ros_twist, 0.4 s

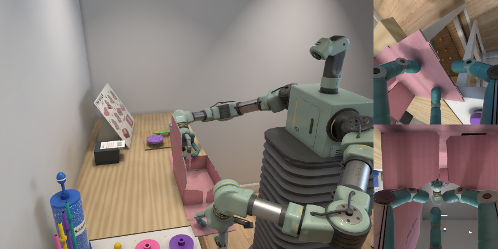R 541 -130 94, -3 92 -38, -87 16 46, 25, tips 0 -21 133, 18 11 133, -18 10 132. L 518 216 1, 2 -47 -88, -3 88 -47, 54, tips 0 36 137, 30 -17 137, -31 -18 137. Base. Camera 726 923 677, -15 -91 -38, -99 17 -1

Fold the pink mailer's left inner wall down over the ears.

right_twist: {linear: {x: 0.000, y: 0.000, z: 0.000}, angular: {x: 0.00, y: 0.00, z: 0.00}}
right_gripper: {position: 0.035}
right_thumb: {thumb_x: 0.000, thumb_y: 0.000, thumb_z: 0.000}
right_index: {index_x: 0.000, index_y: 0.000, index_z: 0.000}
right_middle: {middle_x: 0.000, middle_y: 0.000, middle_z: 0.000}
left_twist: {linear: {x: 0.002, y: -0.049, z: 0.007}, angular: {x: 0.00, y: 0.00, z: 0.00}}
left_gripper: {position: 0.056}
left_thumb: {thumb_x: 0.000, thumb_y: 0.000, thumb_z: 0.000}
left_index: {index_x: 0.004, index_y: -0.002, index_z: 0.001}
left_middle: {middle_x: 0.000, middle_y: 0.000, middle_z: 0.000}
cmd_vel: {linear: {x: 0.000, y: 0.000}, angular: {z: 0.000}}
